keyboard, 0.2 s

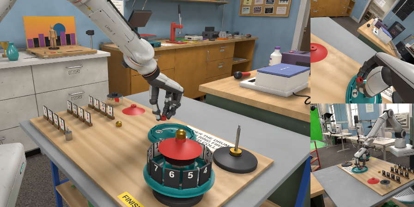R 39 388 942, 0 100 0, 78 0 62, 19, tips 21 44 177, 34 84 178, 9 85 178, -14 58 83, -30 58 75. Base. Camera 465, 1 34 94, 100 -2 0

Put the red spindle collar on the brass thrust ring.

> d31 r14 s31 x15 ring -1 0 -1 little 0 0 -2
